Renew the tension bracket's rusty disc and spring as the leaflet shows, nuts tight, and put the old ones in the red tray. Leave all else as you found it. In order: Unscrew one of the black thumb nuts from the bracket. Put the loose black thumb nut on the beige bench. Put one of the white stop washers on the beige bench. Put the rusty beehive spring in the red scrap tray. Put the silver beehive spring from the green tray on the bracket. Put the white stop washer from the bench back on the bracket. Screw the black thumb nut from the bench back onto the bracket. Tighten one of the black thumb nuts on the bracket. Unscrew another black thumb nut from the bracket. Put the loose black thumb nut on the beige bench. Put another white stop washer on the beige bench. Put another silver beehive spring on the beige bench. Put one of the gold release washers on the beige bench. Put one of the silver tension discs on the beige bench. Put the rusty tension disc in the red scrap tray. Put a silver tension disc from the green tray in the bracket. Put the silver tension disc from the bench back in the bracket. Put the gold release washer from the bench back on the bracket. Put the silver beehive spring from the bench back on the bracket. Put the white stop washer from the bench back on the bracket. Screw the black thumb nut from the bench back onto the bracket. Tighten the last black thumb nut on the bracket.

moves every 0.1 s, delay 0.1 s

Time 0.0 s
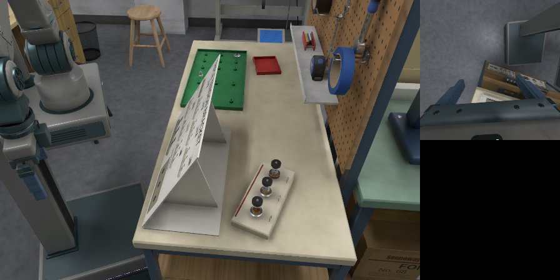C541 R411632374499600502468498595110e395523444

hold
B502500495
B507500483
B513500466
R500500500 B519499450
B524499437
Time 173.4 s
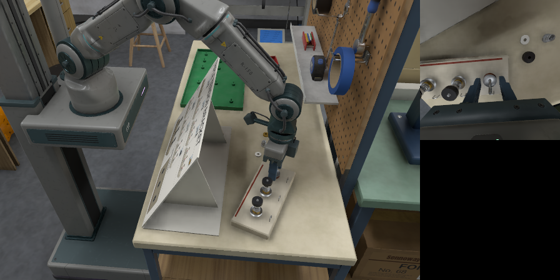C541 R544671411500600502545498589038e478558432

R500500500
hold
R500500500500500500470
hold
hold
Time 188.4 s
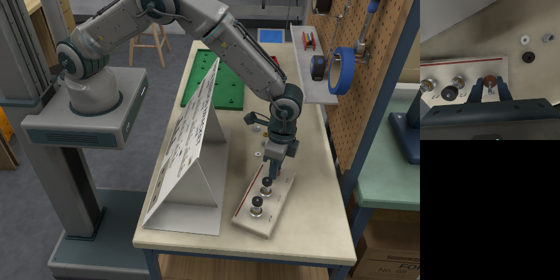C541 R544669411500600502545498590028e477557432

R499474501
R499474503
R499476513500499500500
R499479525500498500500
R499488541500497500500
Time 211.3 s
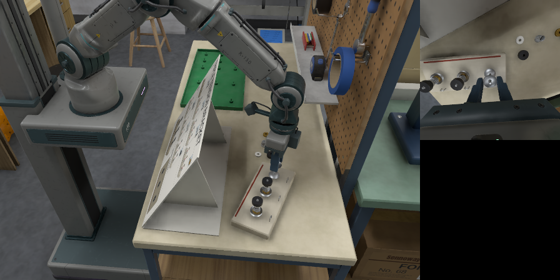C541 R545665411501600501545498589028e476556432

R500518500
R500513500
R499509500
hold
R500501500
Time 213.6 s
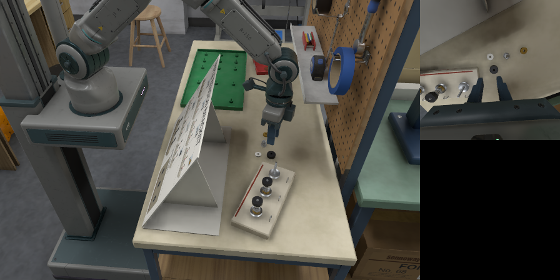C541 R545662439501600501545499590027e477549447

R500520551
R501520543
R501517529
R500515515
R500510505
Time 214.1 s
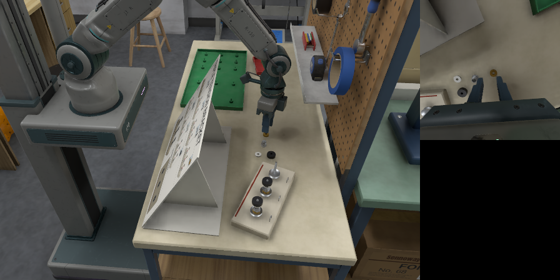C541 R545672460500600501545499590027e483552457

hold
hold
hold
R500504500
R500508501
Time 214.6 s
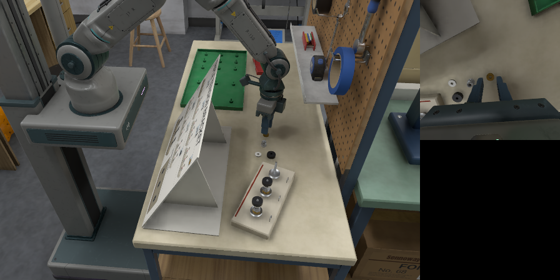C541 R545675461501600501545498589027e484553457

R500511501
R500510500
R500508499
R500506500
hold
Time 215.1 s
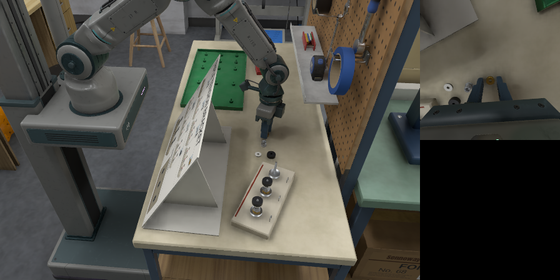C541 R545679461500600501545499589027e485555457

hold
hold
R500500500500500500481
hold
hold
hold
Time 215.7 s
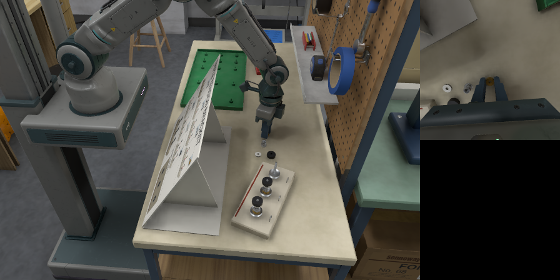C541 R545680461500600501545499589017e486556457

R500496500
R500489499
R500479493
R499470482
R499468467
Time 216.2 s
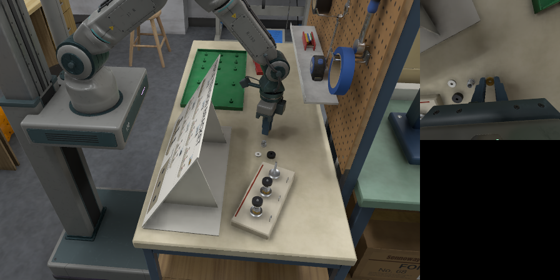C541 R545674459501600501544499590017e484553457

R499472453
R500477445
R500479443
R499480444
R499480445
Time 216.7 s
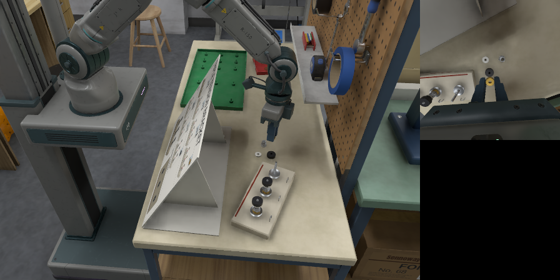C541 R545659431501600502545498589017e475548443

R499481450e490503476
R499485458
R499490468
R500496480
R500500490
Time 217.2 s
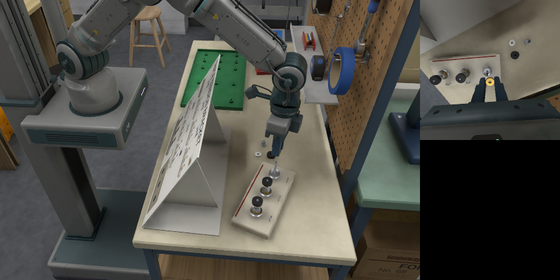C541 R544653412500600502545498589017e471550434

hold
R500500499
R500500500
hold
R500504500
R500510500
R500515500
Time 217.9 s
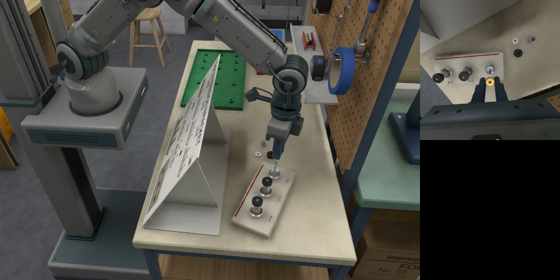C541 R544653411501600501545499590017e472550434

R500515501
R500512501
R500509500
R500506500
hold
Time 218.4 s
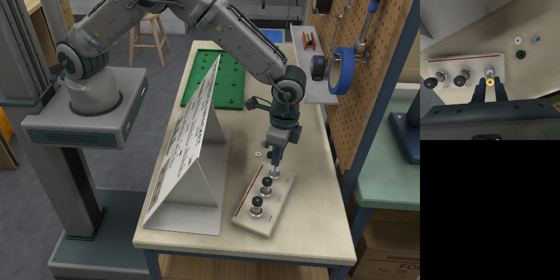C541 R544660411500600501545499589017e474553433

hold
hold
R500502500
R500506499
R500512500
R500516500
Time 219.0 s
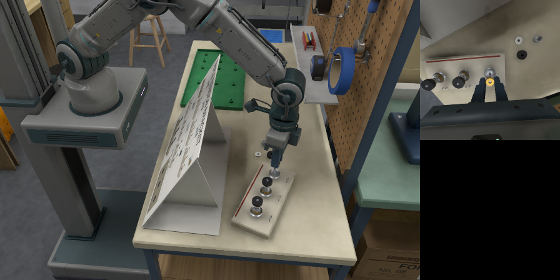C541 R544662411500600502545498590017e475555432

R500518500
R500517500
R500512500
R500507500
R499503500
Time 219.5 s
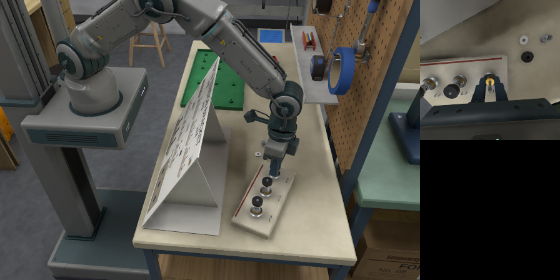C541 R544670411500600501545499589017e477558431

hold
R500500500
hold
hold
R500500500500500500515
R500500500500500500510
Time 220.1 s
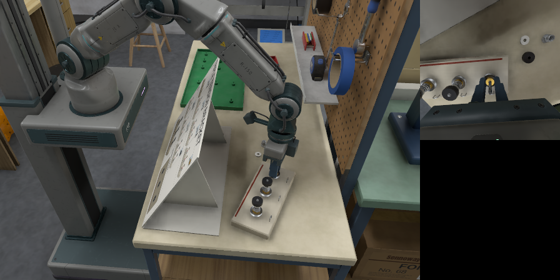C541 R544671411500600501545499589017e477558431

hold
hold
hold
R500495499
R500487499
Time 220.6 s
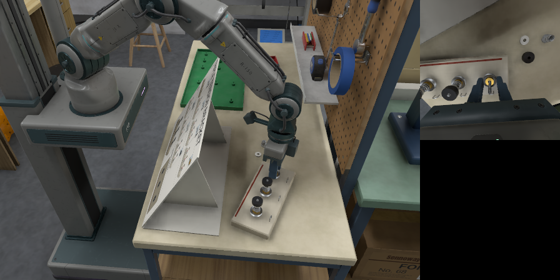C541 R544671411500600501545498590027e477558431

R499474501
R499463504
R499466513
R499480525
R499498540
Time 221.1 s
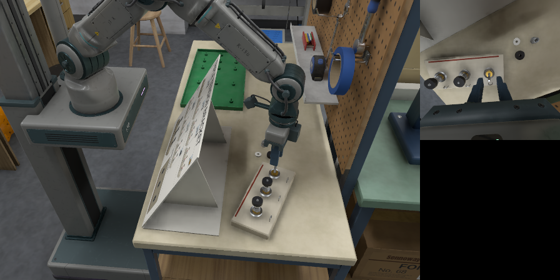C541 R544657414501600501545498589027e472550436

R498511550
R496519554
R495521554
R496521547e509502517
R497521538
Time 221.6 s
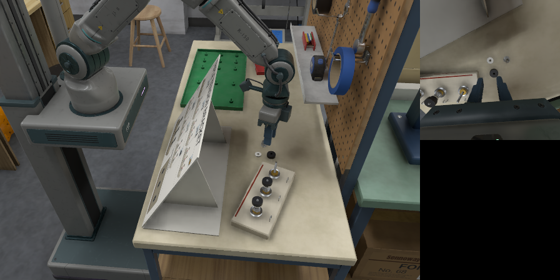C541 R542664440500600501545499590027e476548448

R498518524
R499514513
R500508504
R500504501
hold
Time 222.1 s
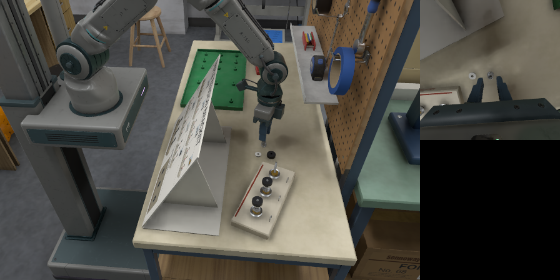C541 R542671449500600501545499589027e479550450

hold
R500506500
R501512500
R501518500
R500518500
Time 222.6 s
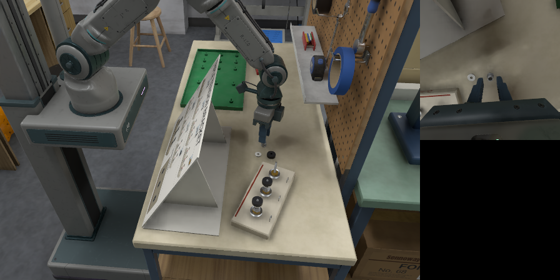C541 R542674449500600501545499590027e480552450

R499515499
R500509500
R501504500
hold
hold
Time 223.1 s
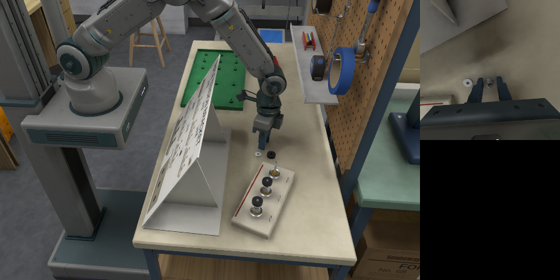C541 R542680449500600501545499589027e483555450

hold
R499500500500500500481
hold
hold
hold
R500496500
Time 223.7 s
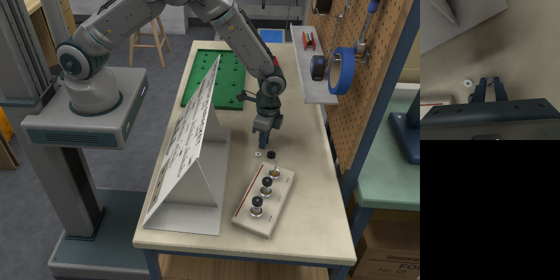C541 R542680449500600501545499589017e483555450

R500488499
R501477492
R502467481
R503464467
R503467456
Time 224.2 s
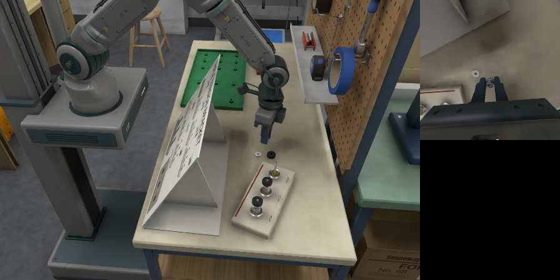C541 R543668442501600501545499590017e478549447

R503471449
R504473448
R504476451
R503482457
R502489467
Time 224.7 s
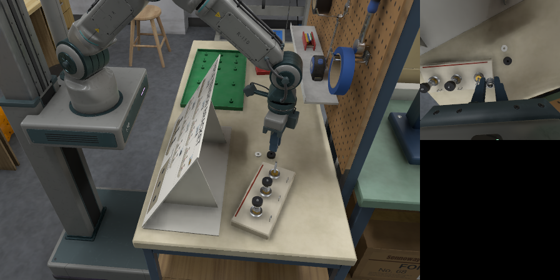C541 R544655417500600502545498589017e472549437

R501496479
R501500489
hold
hold
hold
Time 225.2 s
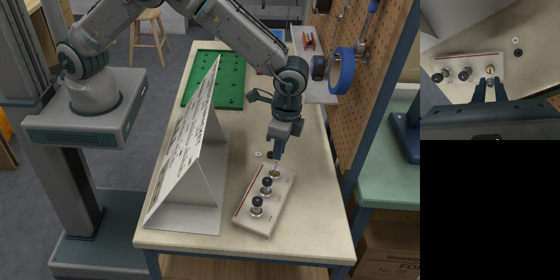C541 R545654410500600501545499589017e472550434

R500507500
R500514500
R500516500
R500513500
R499510500
R500507500
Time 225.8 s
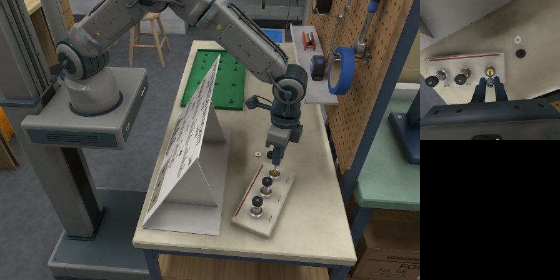C541 R545659411500600501545499590017e474553433

R500504501
hold
hold
R500500501
R500498501
R500500501
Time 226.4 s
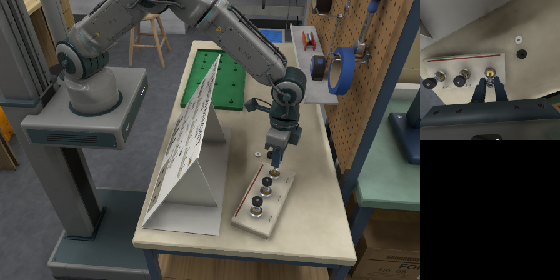C541 R545660411501600501545499589017e474553433

R499503501
R500504500
Re499502495
hold
hold
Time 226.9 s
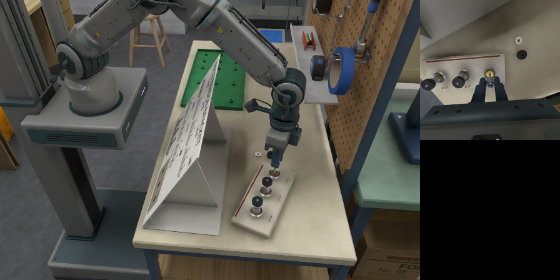C541 R545661411500600501545499589017e474554432

R500503500
R500508500
R500516500
R500520500
R500517500
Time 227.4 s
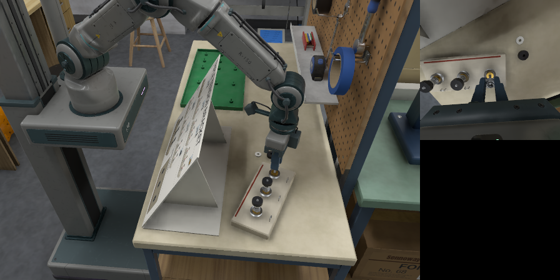C541 R544666411500600501545499590017e476556431

R500511500
R500505500
hold
hold
hold
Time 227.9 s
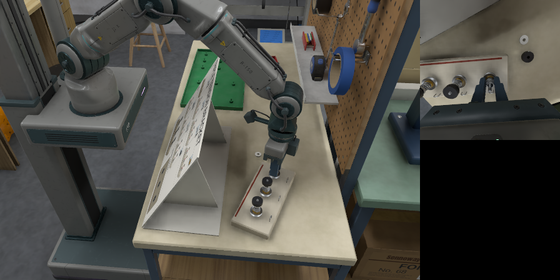C541 R545670411500600501545499590017e477558431

R500500500500500500515
R500500500500500500510
hold
hold
R500496500
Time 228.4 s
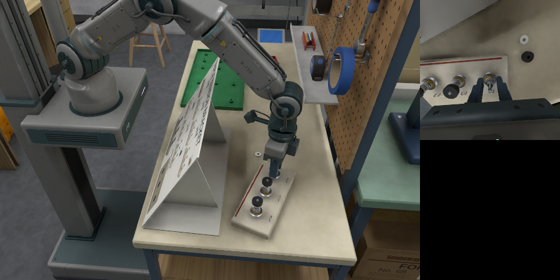C541 R545670411500600501545499590027e477558431

R500490500
R499480501
R499468502
R497466509500500500504
R495476519
